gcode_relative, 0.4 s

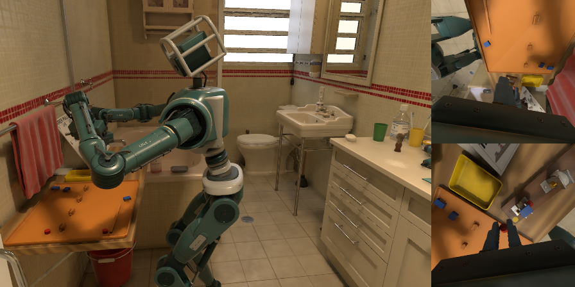R 472 -37 106, 4 -2 -100, -55 -84 0, 17. L 391 186 232, -4 -40 -91, 100 -8 0, 0. Base. Camera -86 1221 590, 3 -95 -30, -100 -4 2

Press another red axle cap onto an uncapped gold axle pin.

T1 G91 G1 X-6.6 Y-43.7 Z5.5 A4.8 B6.9 C-13.6 S8.1
T2 G91 G1 X14.0 Y-85.6 Z-28.7
